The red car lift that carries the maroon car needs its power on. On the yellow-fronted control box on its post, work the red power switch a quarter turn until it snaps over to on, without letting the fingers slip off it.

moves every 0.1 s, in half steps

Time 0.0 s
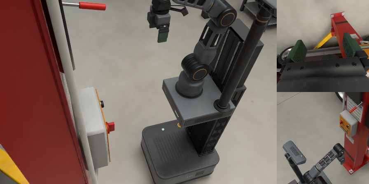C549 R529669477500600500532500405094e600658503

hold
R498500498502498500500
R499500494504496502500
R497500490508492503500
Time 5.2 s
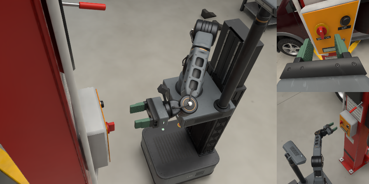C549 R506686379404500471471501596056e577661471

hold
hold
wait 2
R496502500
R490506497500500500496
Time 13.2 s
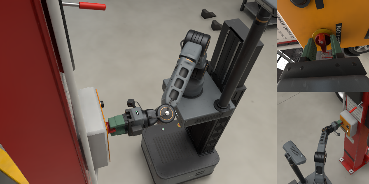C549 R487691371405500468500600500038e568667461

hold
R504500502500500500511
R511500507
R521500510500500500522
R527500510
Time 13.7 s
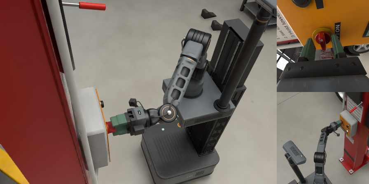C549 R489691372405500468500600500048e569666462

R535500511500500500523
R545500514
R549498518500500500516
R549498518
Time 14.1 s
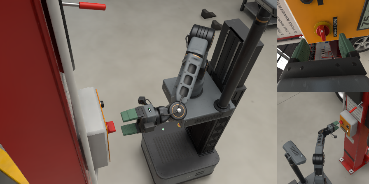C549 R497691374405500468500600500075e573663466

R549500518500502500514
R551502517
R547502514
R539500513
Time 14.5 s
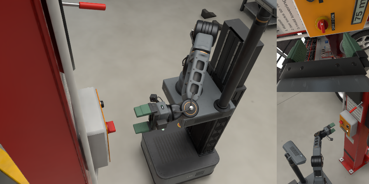C549 R510691379405500468500600500094e578661471

R529500511
R521502508
R514500505
hold
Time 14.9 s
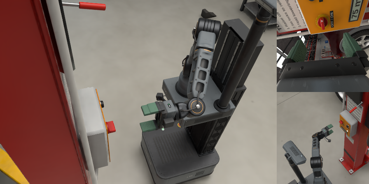C549 R515691381405500469500600500094e579660473

hold
hold
hold
R500500500
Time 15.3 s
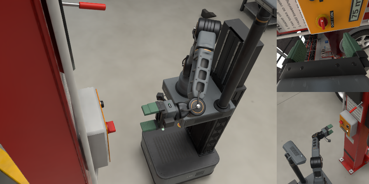C549 R515691381405500469500600500094e579660473

hold
hold
hold
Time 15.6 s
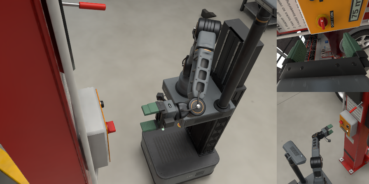C549 R515691381405500469500600500094e579660473

hold
hold
R500500500
hold
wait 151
done
